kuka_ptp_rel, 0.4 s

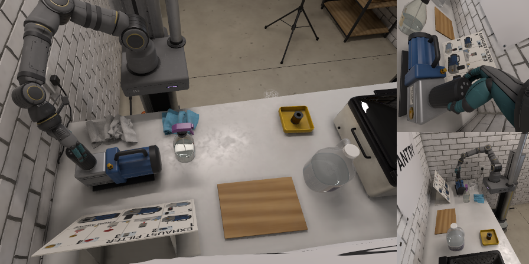R joints 87 52 71 93 -21 45 -66, 491 -214 231, 10 -11 -99, 76 65 0, 51, tips 13 6 105, 19 70 105, 4 70 105. Torso joints 594. Base. Camera 882 142 923, -51 6 -86, 14 99 -2

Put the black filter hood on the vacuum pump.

PTP_REL {A1 -14.17, A2 -21.88, A3 -19.49, A4 10.50, A5 1.86, A6 -18.79, A7 37.41}
GRIP(36.3)
